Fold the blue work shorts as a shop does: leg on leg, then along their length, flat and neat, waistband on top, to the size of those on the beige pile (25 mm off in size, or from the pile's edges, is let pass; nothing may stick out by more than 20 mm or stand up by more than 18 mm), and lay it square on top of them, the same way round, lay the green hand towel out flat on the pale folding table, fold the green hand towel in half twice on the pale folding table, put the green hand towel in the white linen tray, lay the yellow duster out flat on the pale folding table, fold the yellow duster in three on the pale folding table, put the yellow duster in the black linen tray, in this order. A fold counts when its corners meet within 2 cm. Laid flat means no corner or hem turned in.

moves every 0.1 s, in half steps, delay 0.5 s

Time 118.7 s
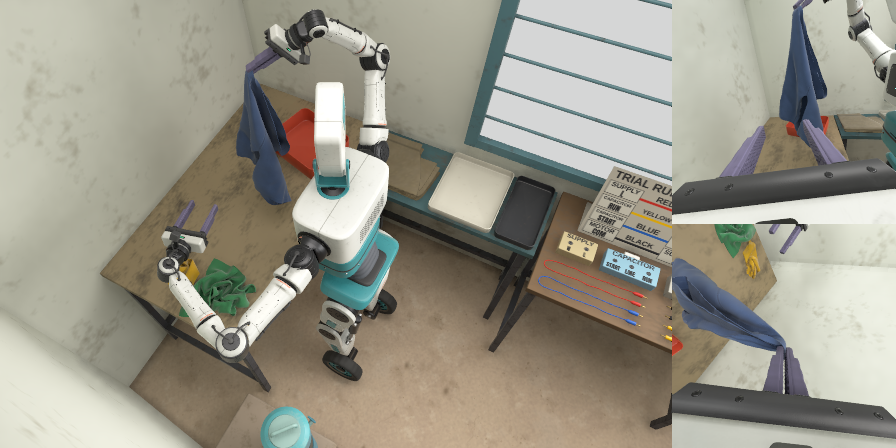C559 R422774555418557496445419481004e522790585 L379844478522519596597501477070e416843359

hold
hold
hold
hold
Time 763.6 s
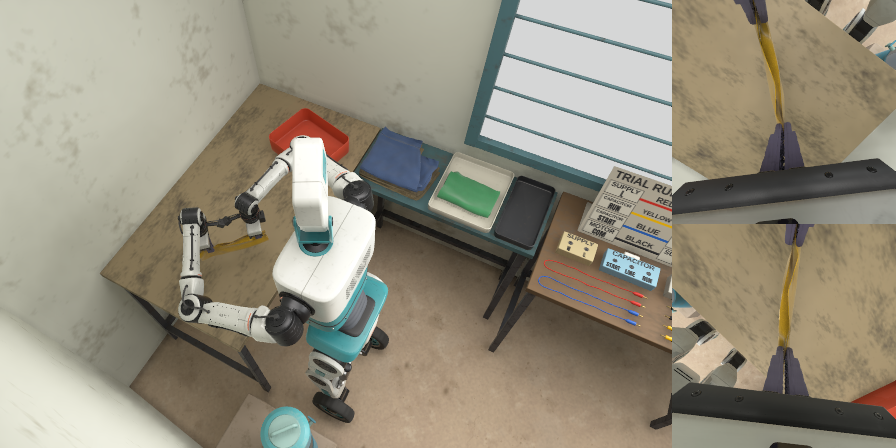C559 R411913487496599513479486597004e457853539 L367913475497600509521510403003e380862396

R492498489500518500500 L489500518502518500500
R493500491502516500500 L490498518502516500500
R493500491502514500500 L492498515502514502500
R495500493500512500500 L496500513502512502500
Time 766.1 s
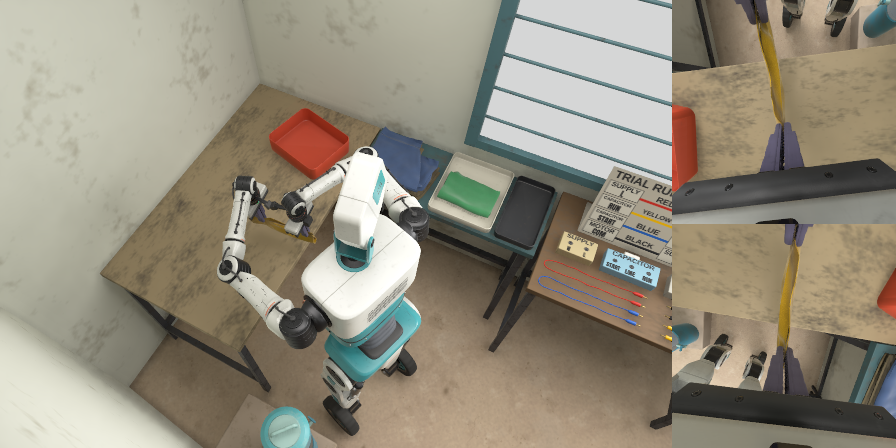C559 R458912489506599515544484589004e515849522 L416912506503599512456512411003e407858424

B502500465
B502500459
B502500453
L502500500 B503500448
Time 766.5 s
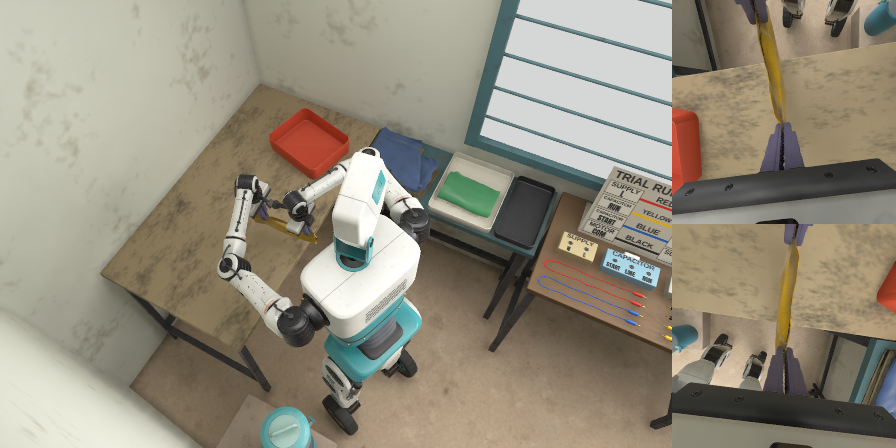C559 R459913491507599515546483587004e519850522 L418913510504599512453513412003e407859429

B504500443
L500502502 B504499439
R502500500 B504499435
B504500430
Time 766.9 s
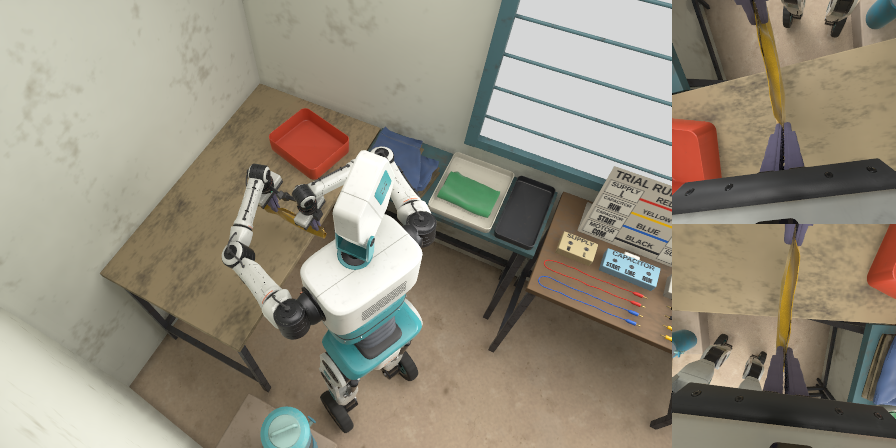C559 R469913497509599514556483581004e533849521 L430912520506599511444512418003e411858443

L502498500 B505500426
B505500424
B505500422
B505499419
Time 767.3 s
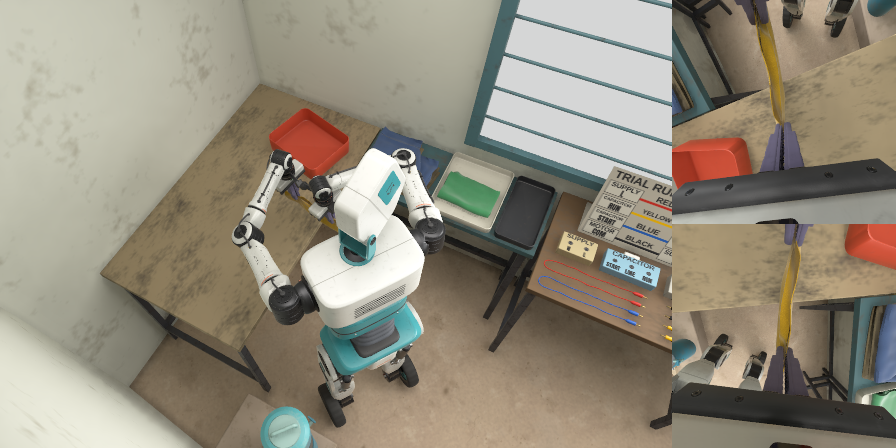C559 R486913505511599512569483570004e553849517 L451912535508599510430512430003e419858462

B505499417
B505500416
B505500415
B505500415
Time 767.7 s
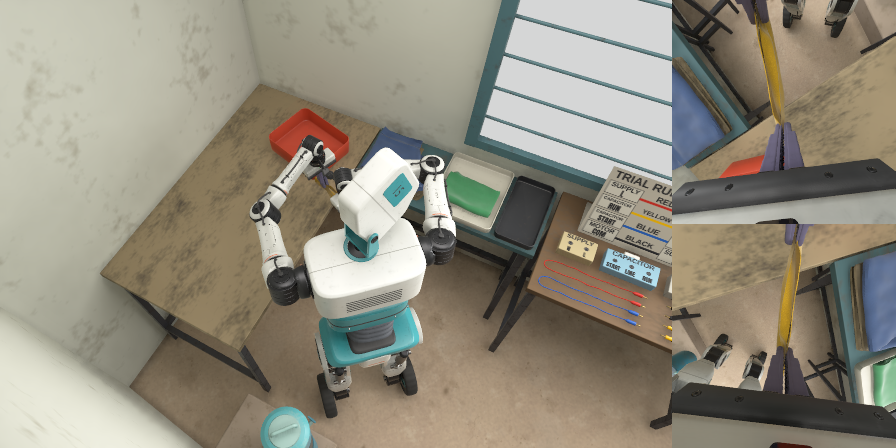C559 R508913510513599510583484553004e577849507 L482912547510599508416512447003e434858484

B505499415
B505499416
B505500418
L500500500 B505500420
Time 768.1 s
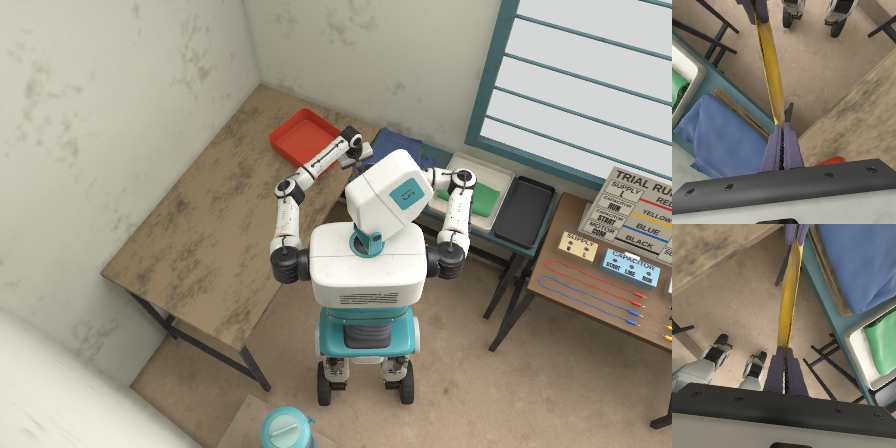C559 R534913510515599506594484530004e600849489 L518912552511599505405512470003e456858503

B505500421
B505500424
B505500427
B504499431
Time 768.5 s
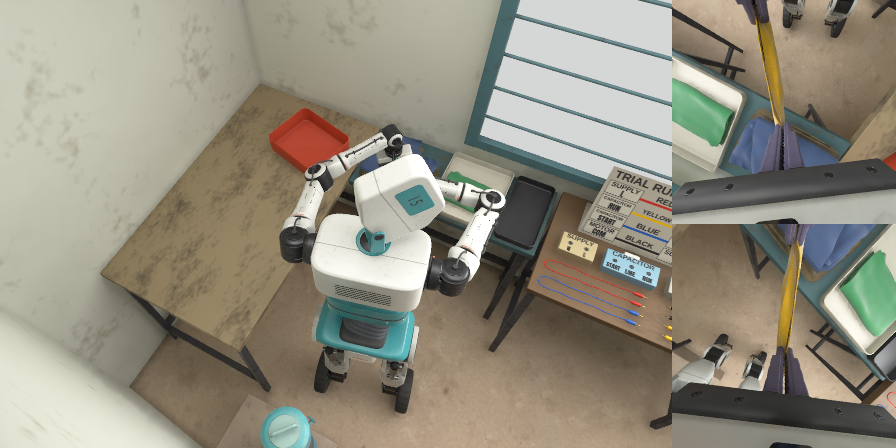C559 R560913503516599502599484505004e618849466 L554912548512599502401512495003e482858516

B504499435
B504500440
B504500445
L498500502 B503500449
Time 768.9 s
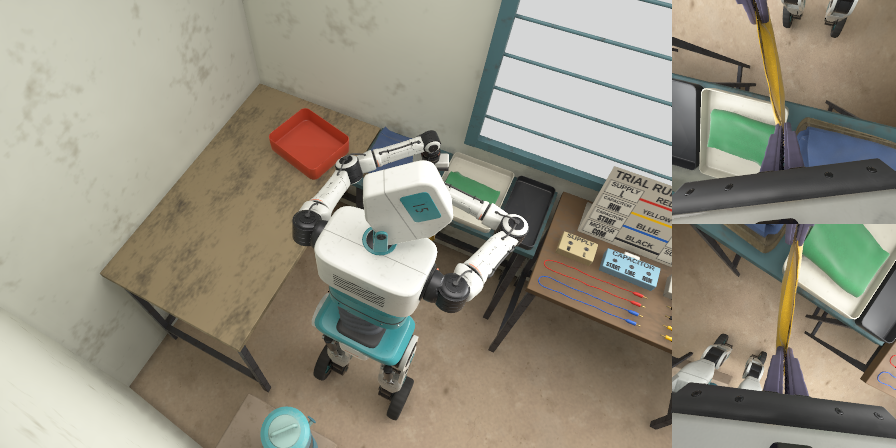C559 R578913492516599498597484485004e626849448 L582912538512599500402512516003e502858521

B503500454
B502500460
R500500502 B502500467
L498500502 B502500473
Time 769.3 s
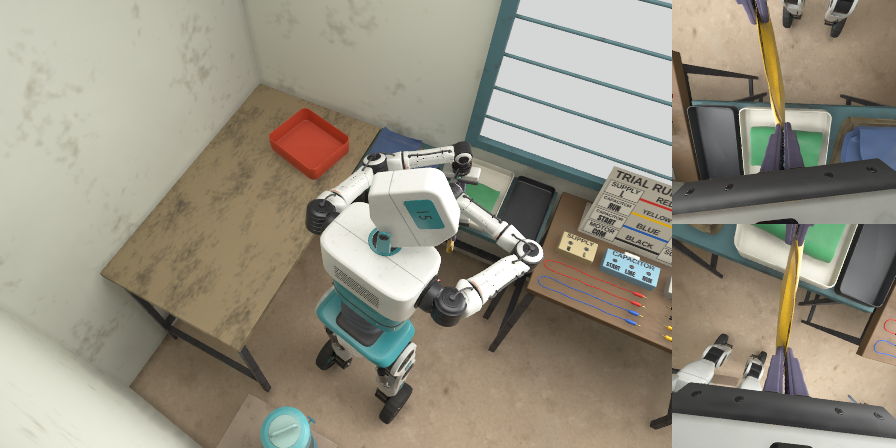C559 R595913478516599495592484464004e633849421 L609912521512599497408512537003e529858523

B501500479
B501500485
R498504500 L498504500 B501500491
B502500497
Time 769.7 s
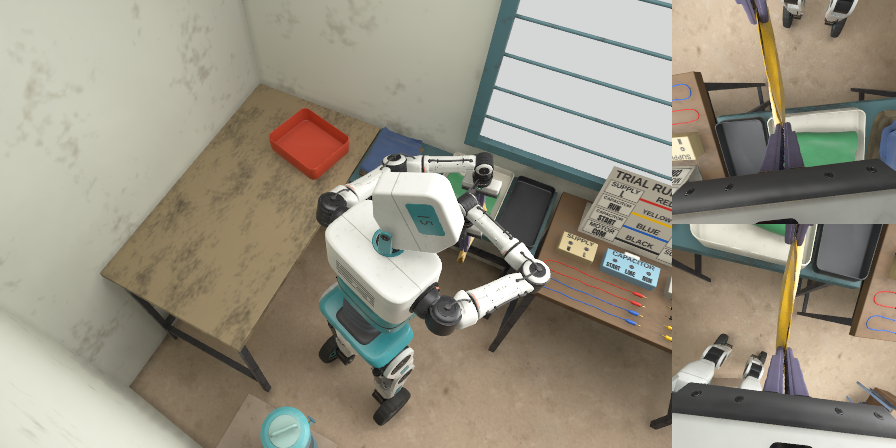C559 R604913467515599493586484452004e633849407 L623912508512599496414512549003e543858521

B510500500
B523500501
B536500500
B547500500
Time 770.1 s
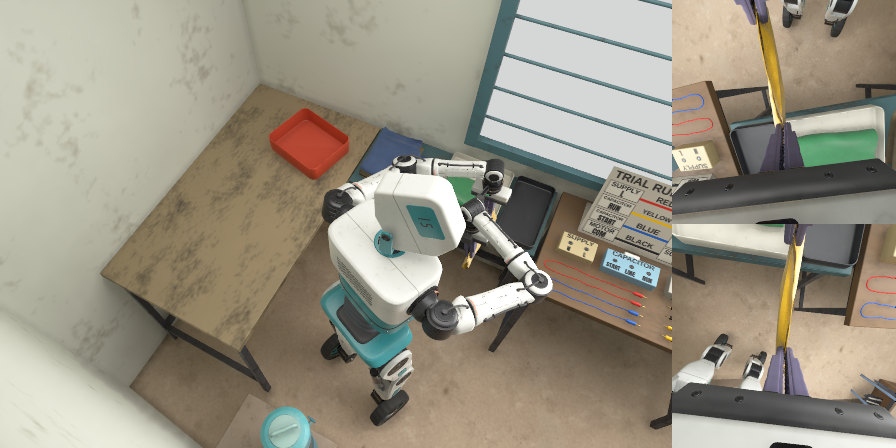C559 R607913462514599492583483447004e633850402 L628912502512599495417512554003e548858520

B556500500
B561500500
B562500500
B560500500
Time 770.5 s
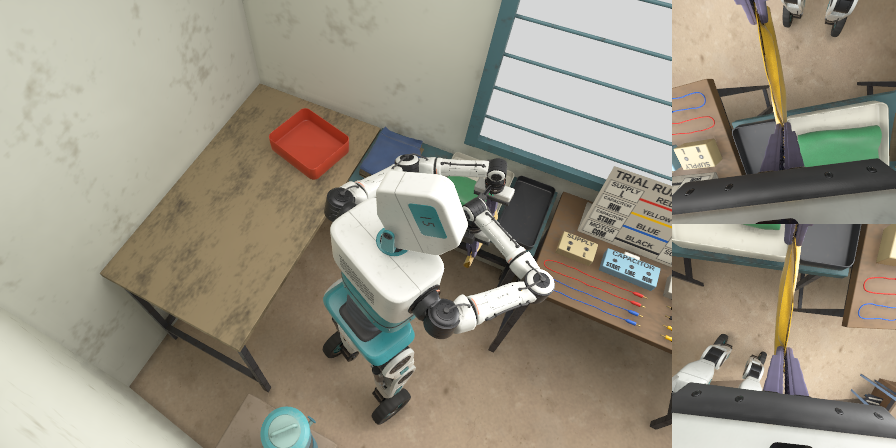C559 R612913466515599492583483447004e640850407 L633912506512599495417513554003e555859525

B556500500
B548500500
B538500500
B526500500
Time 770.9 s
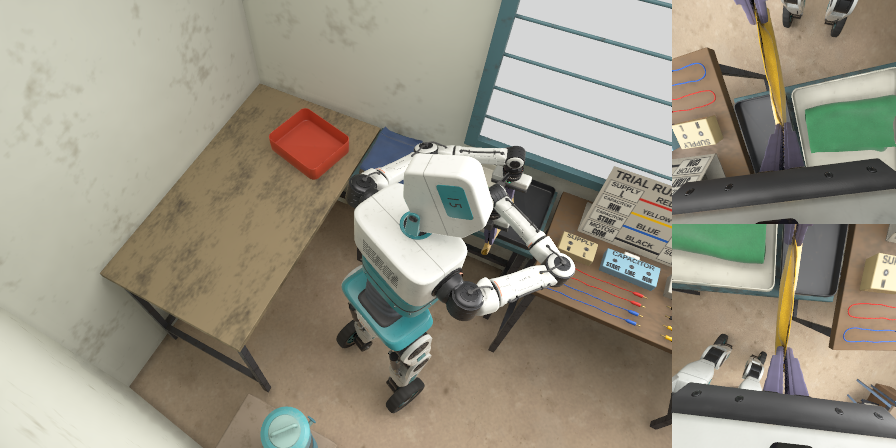C559 R632913481514599492583483447004e661850423 L653913521512599495417513554003e576859540

B512500500
hold
hold
hold
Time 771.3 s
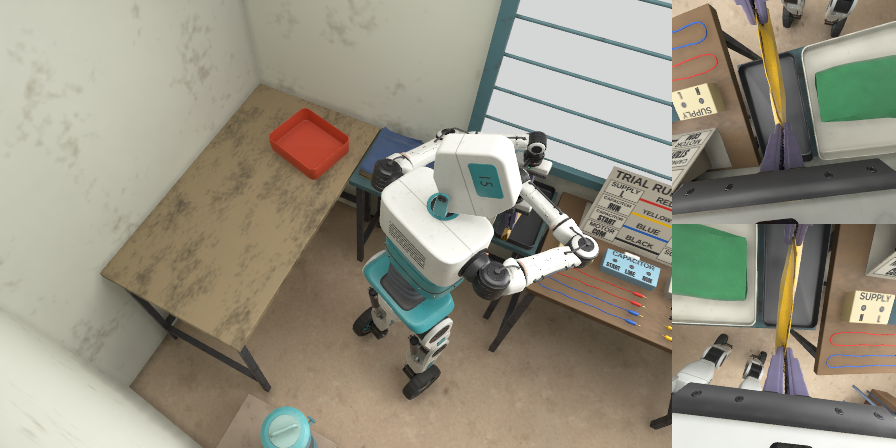C559 R651913495514599492583484447004e678850435 L672913535511599495417512554003e593859553

R502500502500498500500
hold
R500500500
hold
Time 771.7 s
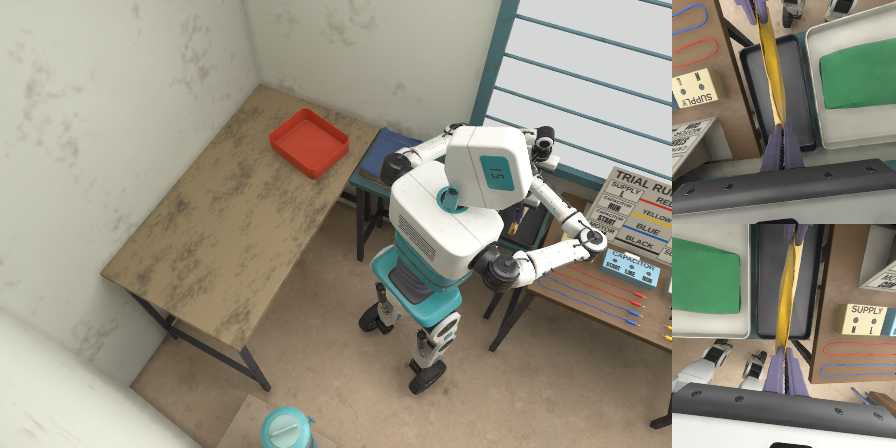C559 R654913497514599492583483447004e680850437 L676913537511599495417513554003e595859555

hold
R502500502 L502502502
R514506510497498494500e494484515 L510506513497498494500
R525516519494496487500e490472528 L519516521494496487500
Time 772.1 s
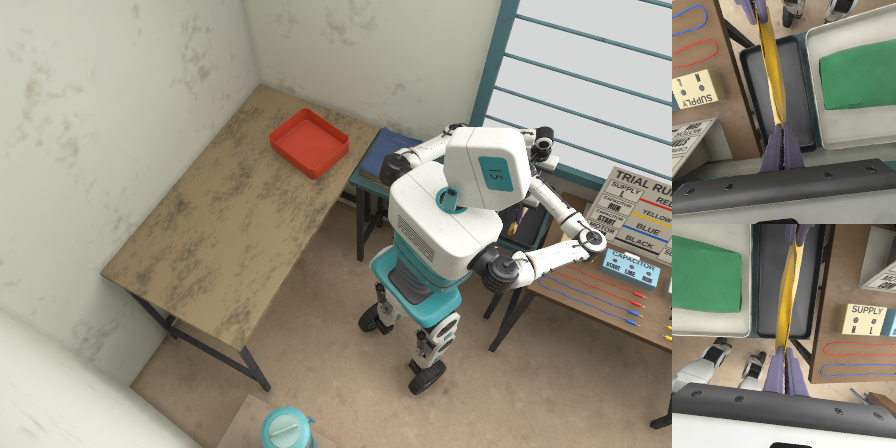C559 R654913497515599492584483448004e680850437 L676913537512599495417513554003e595859555

R530522522494494485500 L522524527491494483500
R531524518494494485500 L522526523491494483500
R528528512494494485500 L519526517494494485500
R524528511494496485500 L518528513494496485500
R519528507494496485500 L516530510494496487500
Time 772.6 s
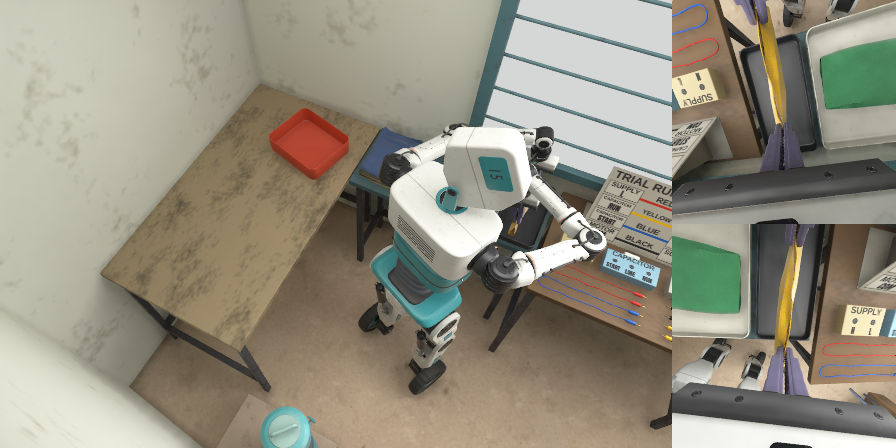C559 R656914499518598490584480449004e680847440 L678914539514599494416516553003e594860556

R517530504494496487500 L513530506494498487500
R514532502494498489500 L512530502494498487500
R514534502496500488500 L510532502494498489500
R512534500496498488500 L510534501496498488500
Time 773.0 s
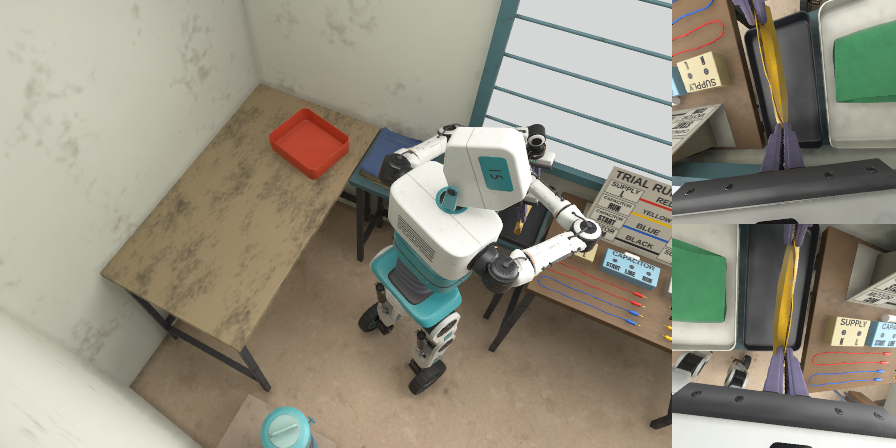C559 R663920502529595486583468454004e677848446 L682919543526596489417528548003e590866559

R508532499497498490500 L510534499496498488500
R504518499497498494500 L506520497
R502506500 L500506500
hold
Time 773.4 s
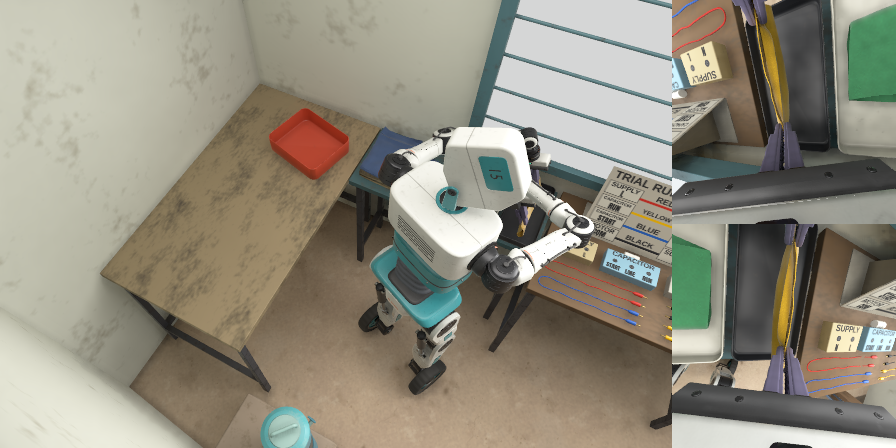C559 R666926503537591483580459457004e675850449 L684925545534593485419537545003e587870559

hold
hold
hold
R506506497500500498500 L506504497500500498500
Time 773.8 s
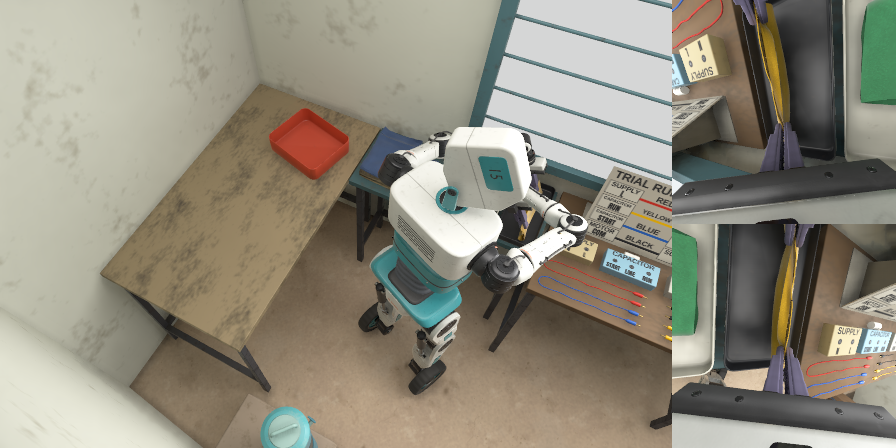C559 R668932503543588481578452459004e672853452 L686932544541590483421544543003e584875559

R509510495499500496500 L511510494497500496500
R509512495497500494500 L509514495497500496500
R504514497497500494500e493500509 L506512497497500494500
R496516503497500494500 L498514502499500494500
R493514505499500494500 L491516505497500494500
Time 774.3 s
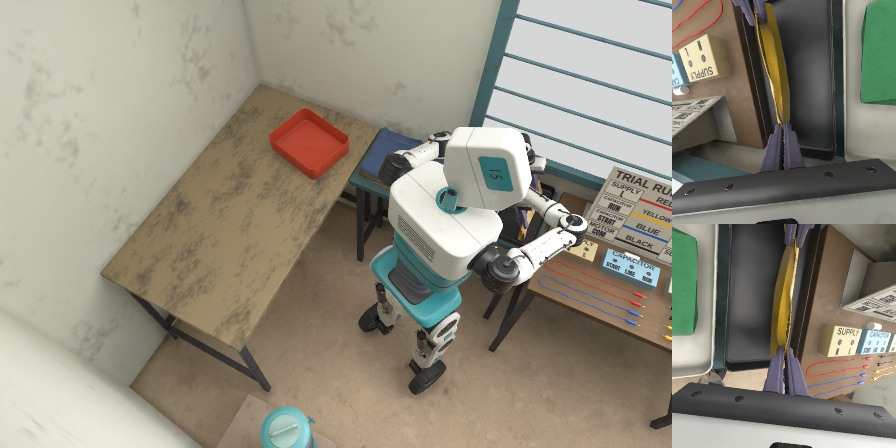C559 R668932503544588481578452459004e673853452 L686932544541590483421544543003e584875559

R489516506499500494500 L487516506497500492500
R485518506497500494500 L483518509497500492500
R483520509497500494500 L485520508
R483520509 L485520508498500498500
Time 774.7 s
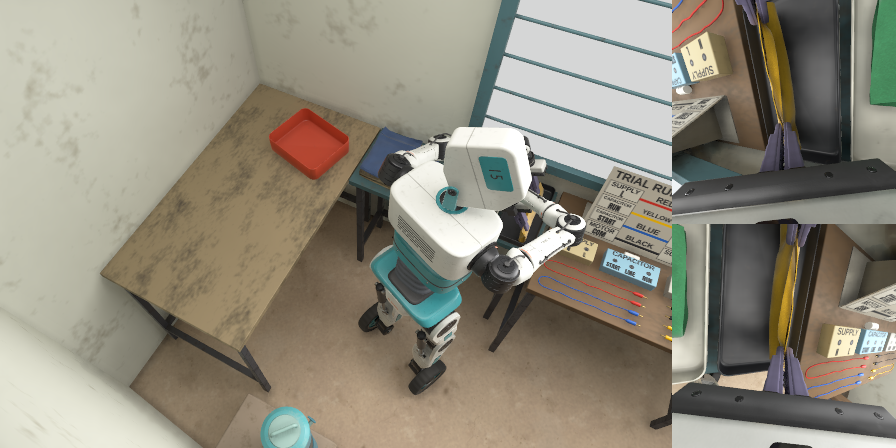C559 R669935502547586479576448460004e671854454 L688935544544588481423548542003e583877558

R487518506500500498500 L487518508
R487518506 L487518508500500498500
R489516506 L489516506
R491514505 L490514503
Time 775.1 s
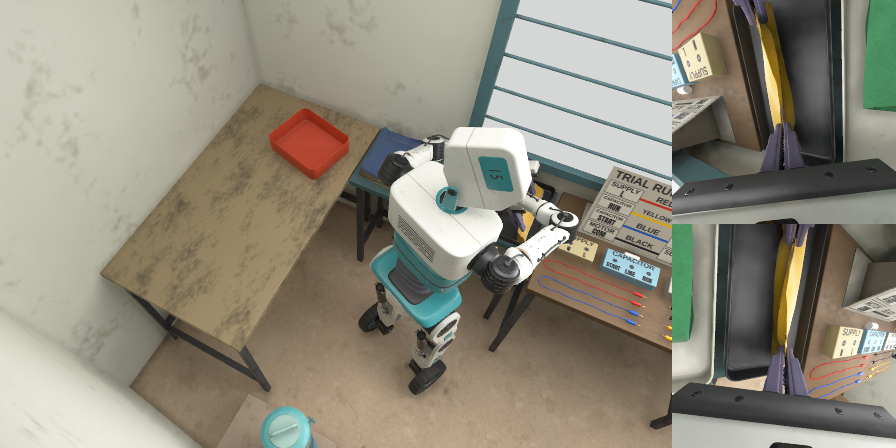C559 R666939504551583477573444461004e667857458 L684939545548585480425552541003e577881560

R492514503 L492514503
R494512503 L494512503
R496510503 L496510503
R496508503 L498508502
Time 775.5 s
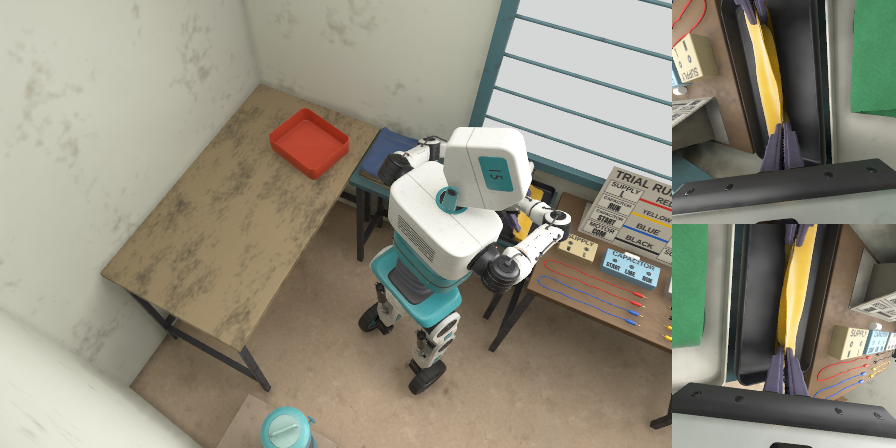C559 R664943505552582477573444461004e664860461 L682943547549585479426553541003e574884561

hold
hold
hold
hold
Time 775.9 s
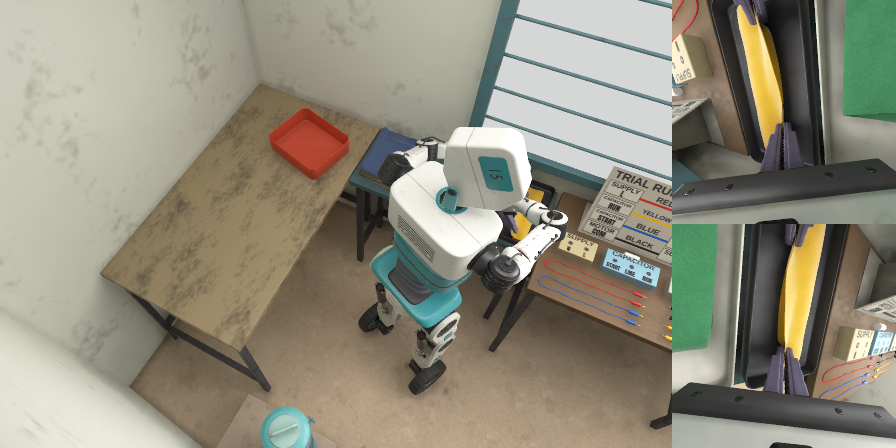C559 R662946506552583477573444461004e663862462 L680945548549585479426553541003e572885561

R500500500503500510500
R500498500507502521500
R500498500510502527500 L500500500
R498498500512500527500
R498496502512500527500
R498496502510500527500e530492459
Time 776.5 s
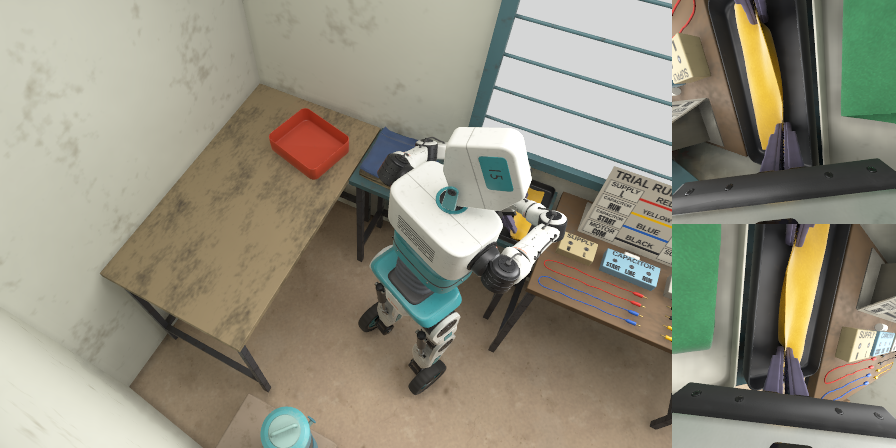C559 R662946506551583478573444461004e664862461 L680946548549585479426553541003e572885561

R498496502510502527500 Le501494504
R498496502512502525500
R498498500508500515500
hold
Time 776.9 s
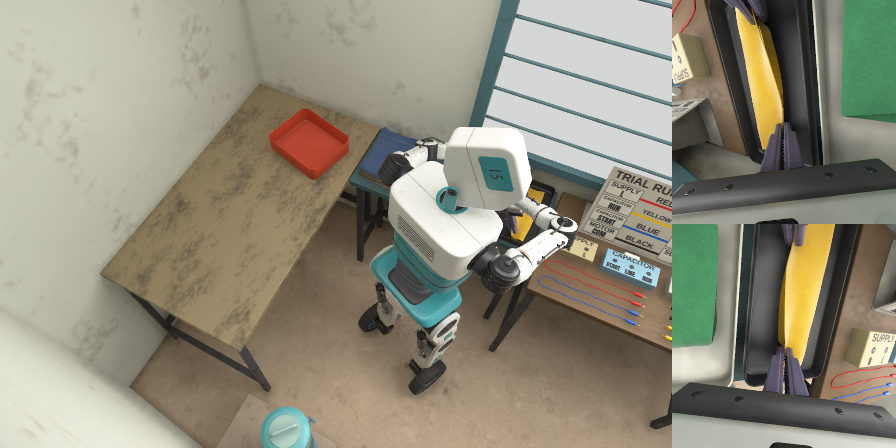C559 R661946506534593485582463457004e671861451 L680946548549585479426553541003e572885561

hold
hold
R502500500500500500514 L500500500500500500515
R502500500500500500508 L500500500500500500513
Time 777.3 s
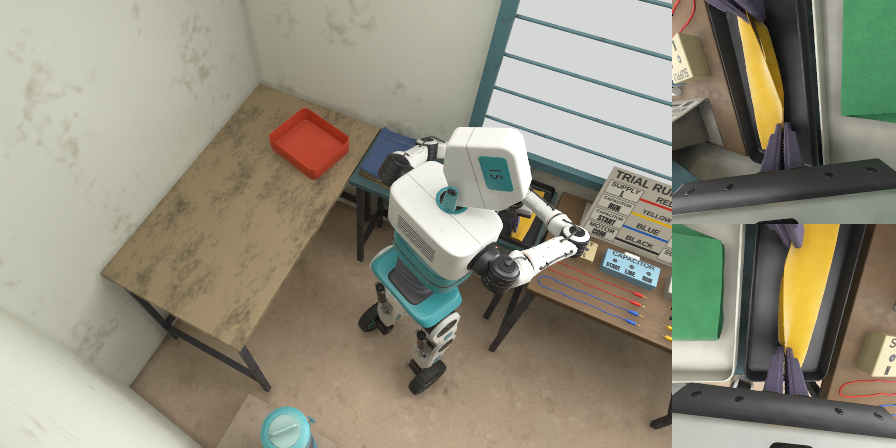C559 R661945507518598491587480454004e675860445 L680946548549585479426553541003e572884562

hold
hold
hold
hold
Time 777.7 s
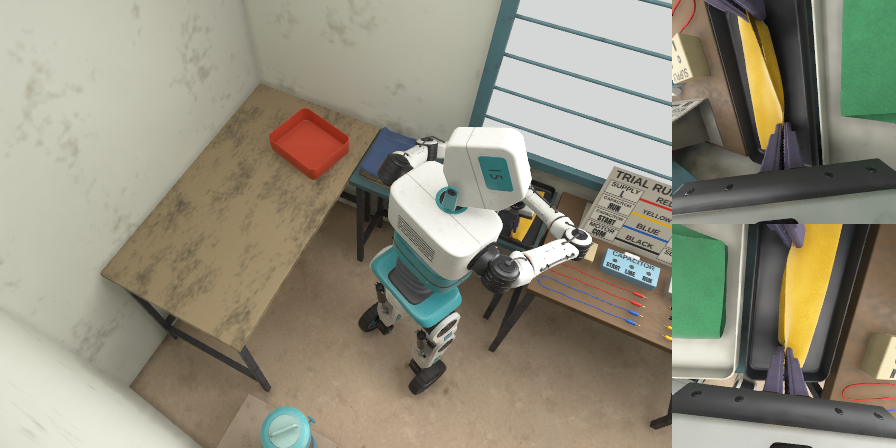C559 R661945507516598493587483454004e676860443 L680946548549585479426553541003e572884562

hold
hold
R496500501500500500505 L498496500
R494500503500500500511 L498494500
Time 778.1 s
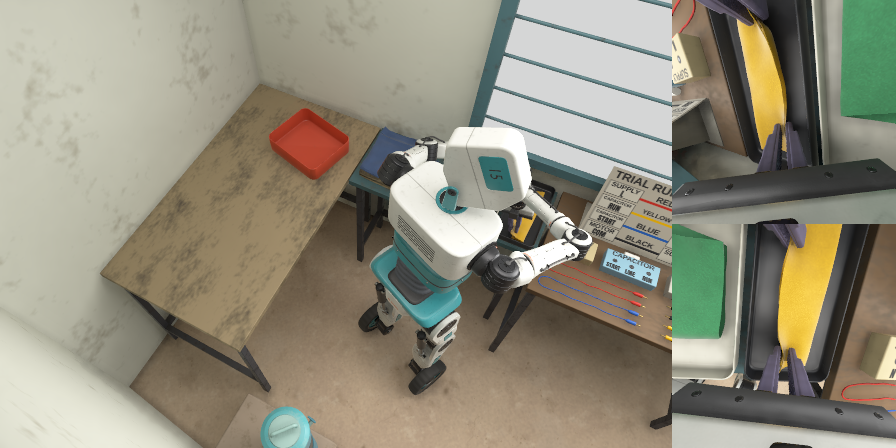C559 R661945507516598493587483454012e676860443 L680946548549585479426553541016e572884562

R492500503 L498492502
R494498503500500500516 L496492503
R494498503 L496490503
R496496503 L494490503500500500505
R496494503 L494488503
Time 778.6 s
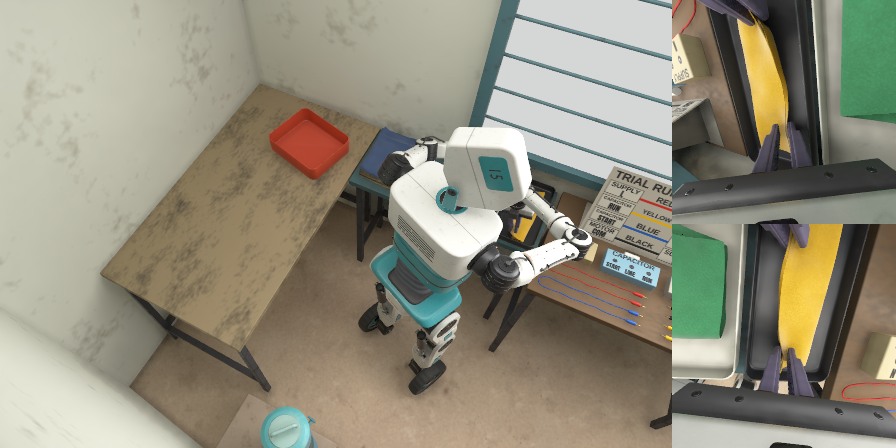C559 R660945507516598493587483454012e676860444 L680945548549585479426553541016e572884562

R496492503500500500503 L492490503500500500504
R496488501 L490488503
R498482500 L488488504500500500505
R498480500 L490484503
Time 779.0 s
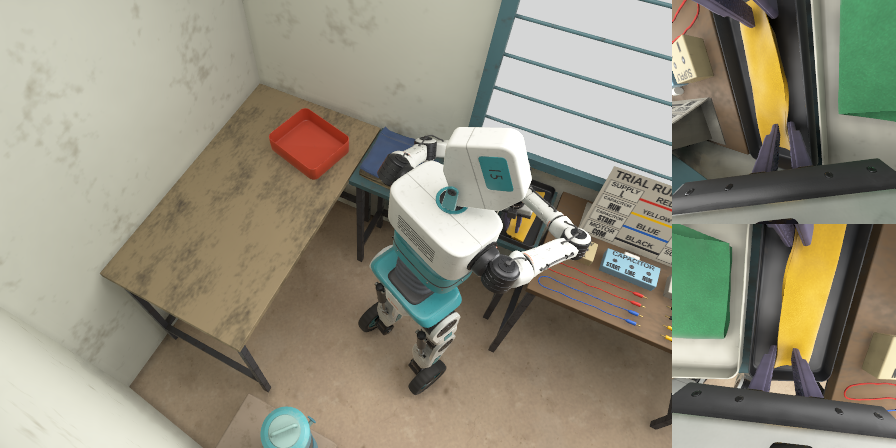C559 R659945508516598493587483454028e675860445 L679943548549585479426553541016e571883563

R498480500498500500504 L494482501500502502508
R496478503500500502500 L496480503504502512500
R494476503503500504500 L494480501507500521506
R494474499503500506500 L494474501510500525500
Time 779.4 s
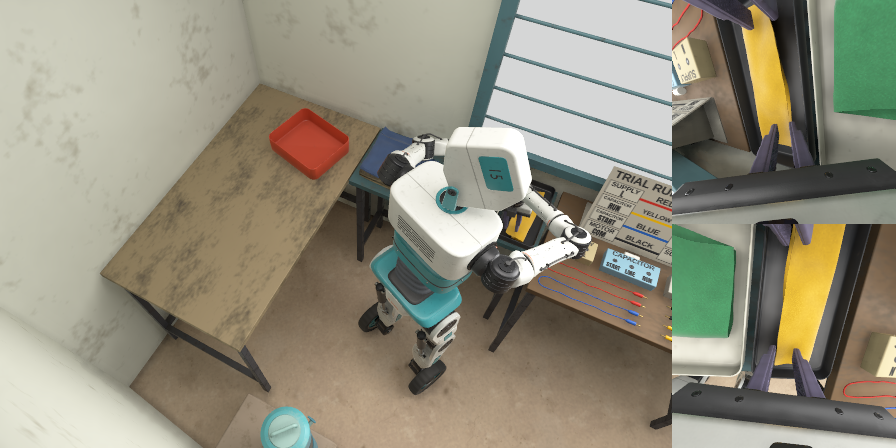C559 R659942508516598493587483454031e675859445 L677941549549585480426553541020e569883565

R492474499503500506505 L492470501510502527506
R492472499503500506500 L492466501510500527500
R492472499503500506500 L492466499510500525500
R494480499 L494478501506500515500
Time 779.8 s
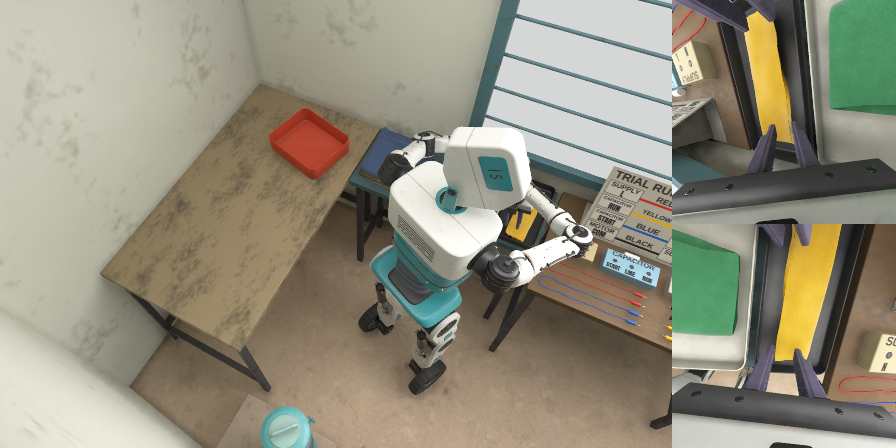C559 R658937508514599493587484454035e676857444 L676936550542589482422546543034e572879565

L498492500503500506500
hold
hold
hold
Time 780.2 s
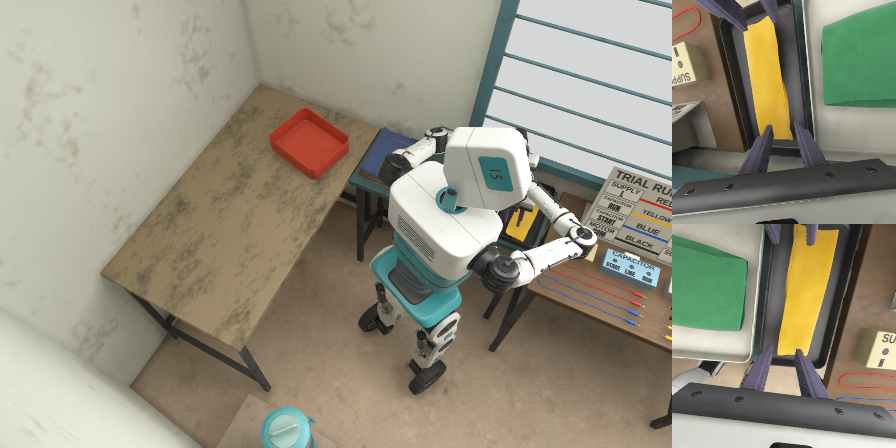C559 R656931508510599496588489454040e678855442 L674929550524596488415527546040e583871562

hold
R494500487506500501506 L485496494497500496500
R486500474512500500512 L468494491497500494500
R483500470514500498500 L460494490497500492500
R483500470512500498518 L462492488495502491500
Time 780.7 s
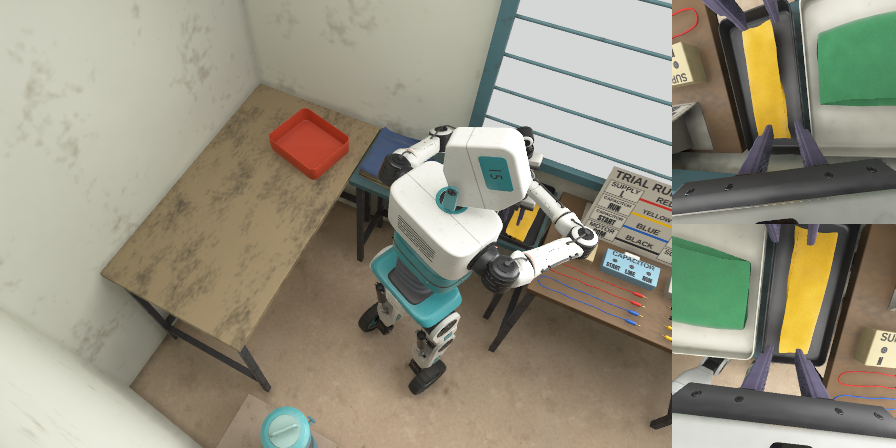C559 R656930508510599496588489454040e678855442 L674928550522597490415524546040e584869562

R483502470512500500500e514498457 L462492489495500493500e449508526
R483500470514498500506 L462492489495500493500
R485500470514498500500 L462494488495500493500
R485500470514500500506 L461496486495500493500
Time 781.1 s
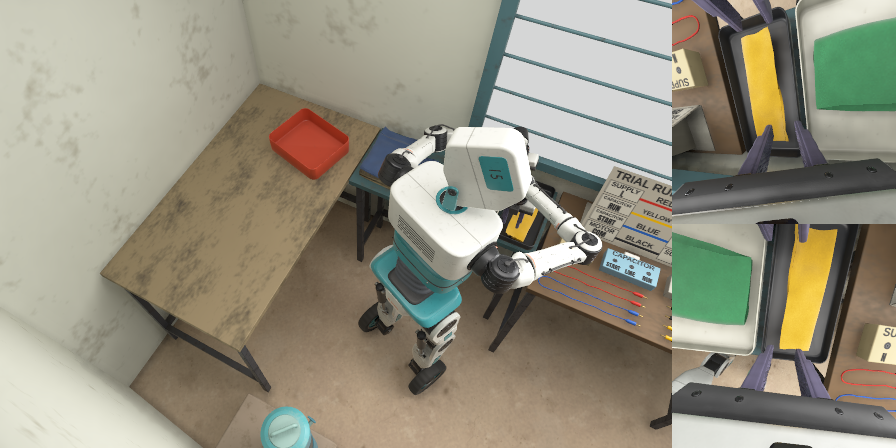C559 R653930504511599503588492453051e680855435 L668927548526596488416528546040e577872566

R484500472512500500500 L464494487495500493500
R484500474512500498500 L466494489495502493500
R491500483508500499500 L479496493
hold
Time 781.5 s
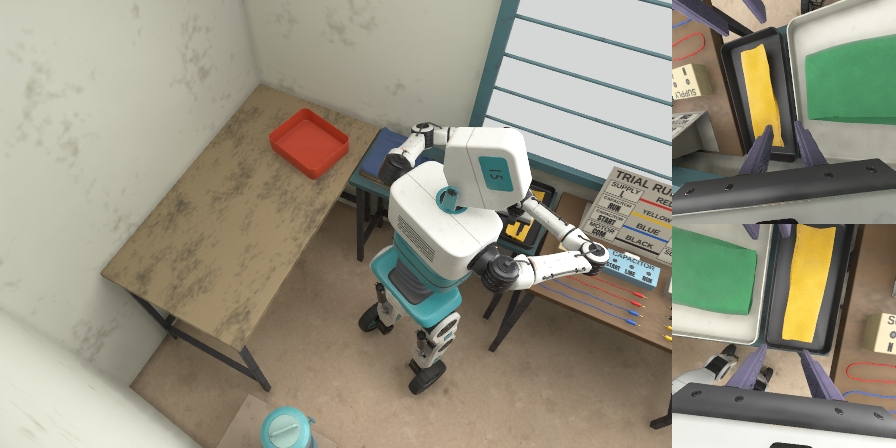C559 R650930497511598513588496453064e683856425 L660926546532594485418535545040e566875571

R500502500
hold
hold
hold
